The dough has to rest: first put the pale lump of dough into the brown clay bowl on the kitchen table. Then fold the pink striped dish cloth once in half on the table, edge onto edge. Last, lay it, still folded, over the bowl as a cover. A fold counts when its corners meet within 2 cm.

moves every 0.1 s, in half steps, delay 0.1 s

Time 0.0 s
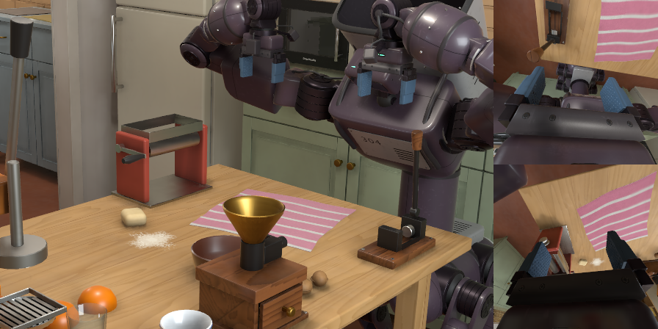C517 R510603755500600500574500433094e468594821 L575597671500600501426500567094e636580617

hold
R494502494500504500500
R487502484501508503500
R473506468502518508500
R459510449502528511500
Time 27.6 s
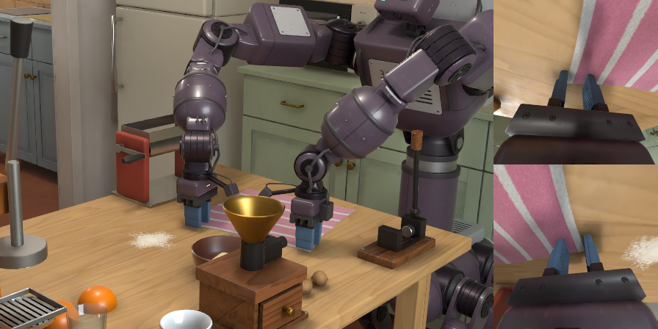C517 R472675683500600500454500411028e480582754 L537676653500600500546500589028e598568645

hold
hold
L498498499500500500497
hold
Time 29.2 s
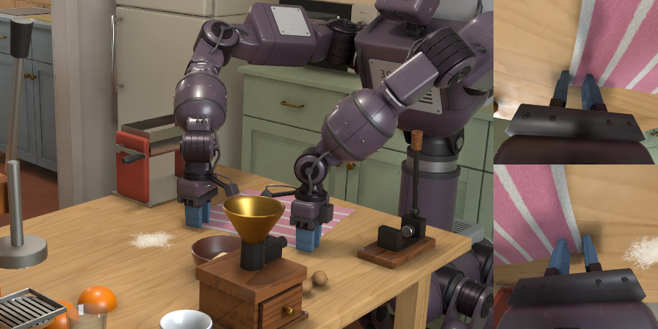C517 R472675683500600500454500411025e480582755 L537677653500600500546500589024e597569645

R501504506500500500493 L502506504497500501494
R503504507 L502504504
R502506504498500499495 L502506504500500500495
R502506504 L503506502500500500495
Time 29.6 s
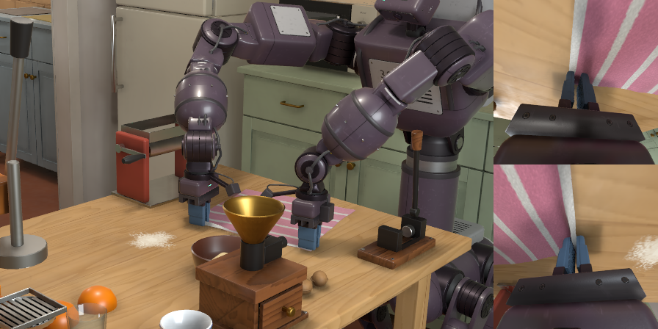C517 R473675684499600500454500411007e480581755 L537677654500600499546501589009e597568645

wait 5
L501508498
R499508502
hold
hold
hold
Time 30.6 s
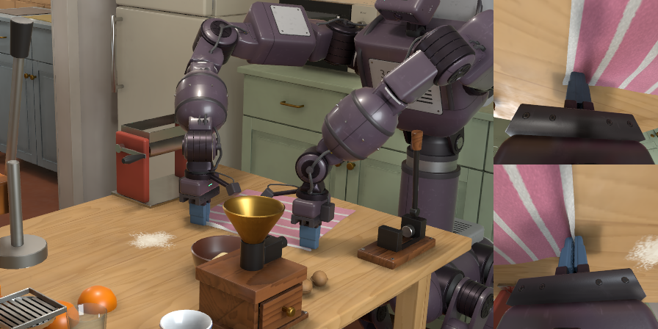C517 R473675685500600500454500411002e480581756 L537677655499600500546501589000e597568645

hold
hold
hold
hold
hold
R499506502 L501506498
hold
hold
R499508502 L501508498
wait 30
L503508499
R501508503
hold
hold
L500500500
L500500500501500498509
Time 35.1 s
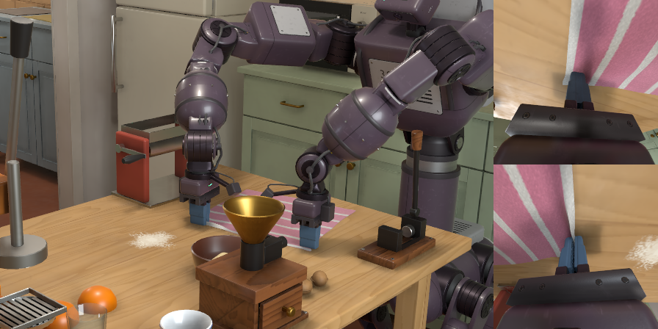C517 R473675685499600500454499411002e479581756 L537677655499600499546501589000e597568645

L498496499
L497494498500500500522
L495494497
L495500497500500500510
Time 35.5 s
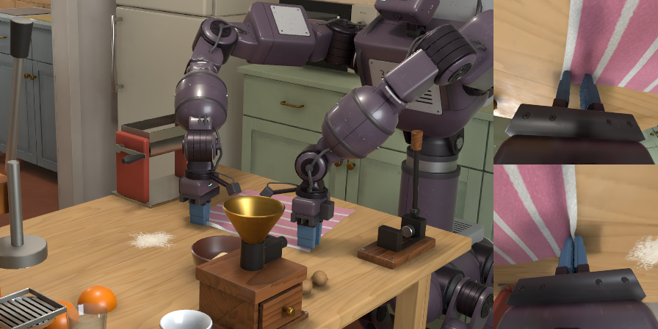C517 R473675685500600500454499411002e479581756 L537675654499600500546501589022e598568645

L495504497
L495506497
L497510498
L498512499
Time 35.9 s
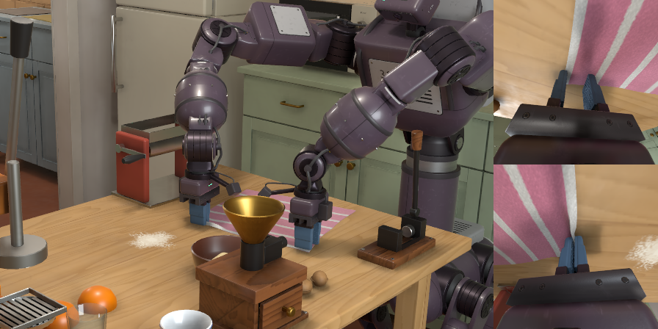C517 R473675685500600500454499411002e479581756 L536676654499600500546501589029e597568645

L500512500
L500510500
L500512500
hold
hold
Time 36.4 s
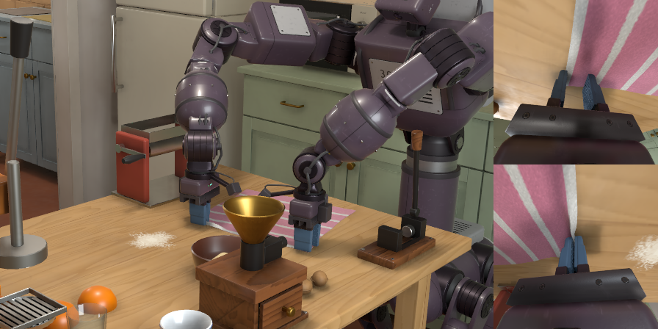C517 R473675685499600500454499411002e480581756 L536677654499600500546500589029e597570645

L500506500
L500500500
L498494496
L497490491
L493492488
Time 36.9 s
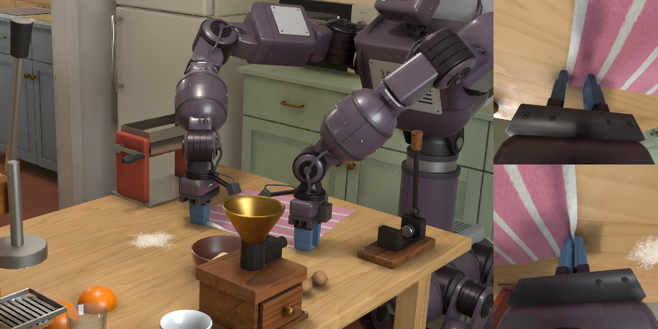C517 R473675685500600500454500411002e479581756 L536676654500600500546500589029e597569645

L492500487
L494508491
L498512496
L500512500
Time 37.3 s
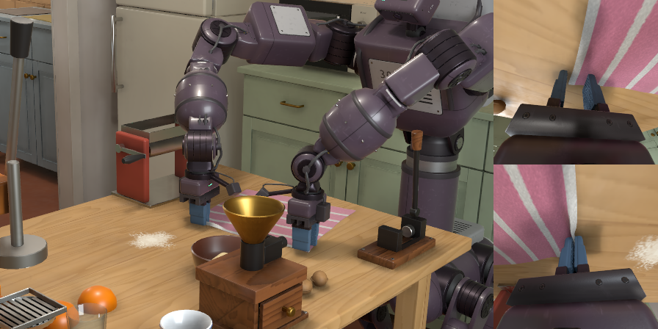C517 R473675685500600500454500411002e479581756 L535676651499600500546501589029e598570644

L500510500e492502504
L500508500
hold
hold
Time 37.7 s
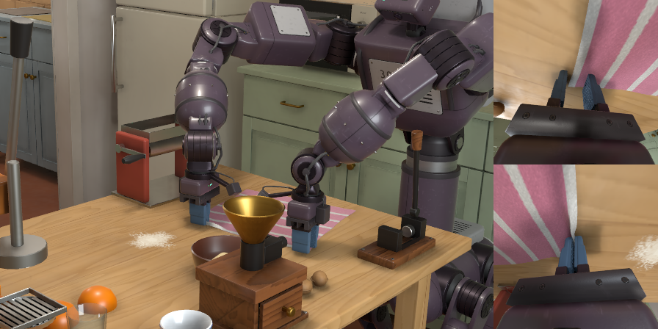C517 R473675685500600500454499411002e479581756 L535677651499600500547501589029e597570645

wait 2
L502508501500500500493
L502508504
L503506507498500499486
L504506508
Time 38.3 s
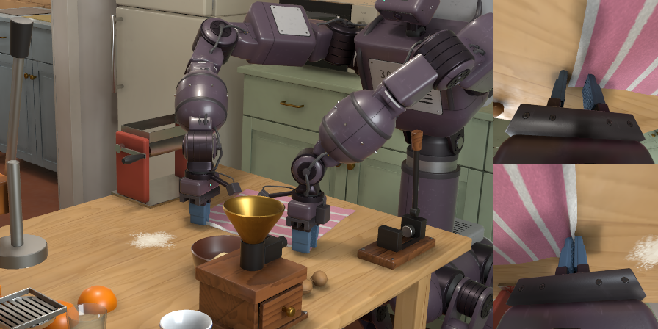C517 R473675685500600500454500411002e479581756 L535677652499600500547500588025e597570645

L504506505500500500491
L504506505
L503506502500498500495
L503508502
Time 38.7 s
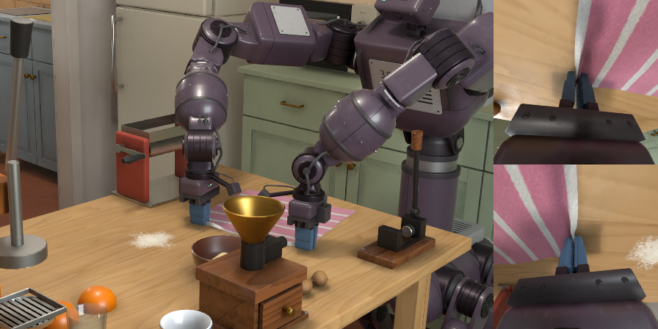C517 R473675685500600500454500411002e479581756 L535677653499600500547500588003e597570645

R499508502
hold
L502506501
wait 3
R501500506 L503498502
R503488509 L506488506
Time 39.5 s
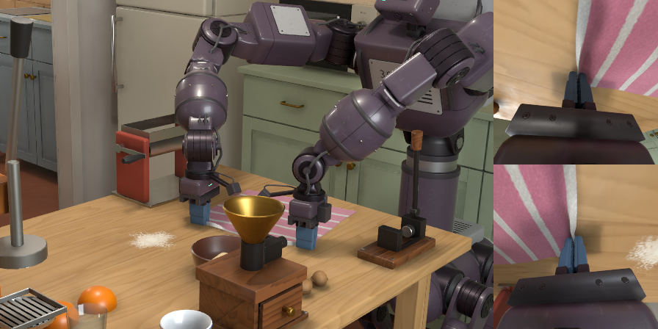C517 R473675685500600500454500411002e479581756 L536677653499600500546500589002e597570645

R506468516 L509468516
R512448525 L514448526498502499500
R521434538 L521434540e512438510
R528430552503500499500 L526432551501500498500e514430514
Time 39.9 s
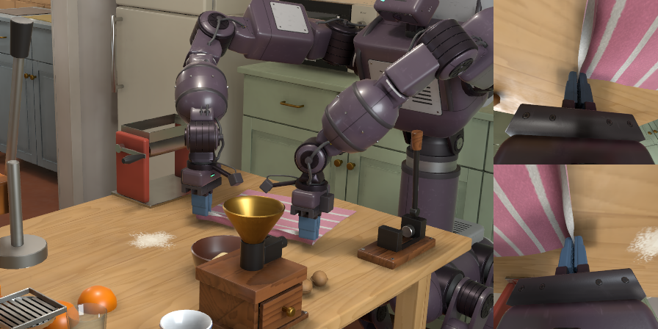C517 R475668688500600499454499411002e478575760 L537670657500600499547501588002e599563645

R535432564 L532434564e515430517
R540438574 L539442576e513434520
R546456583 L544458586e504440527
R549476590 L545476592e492454531
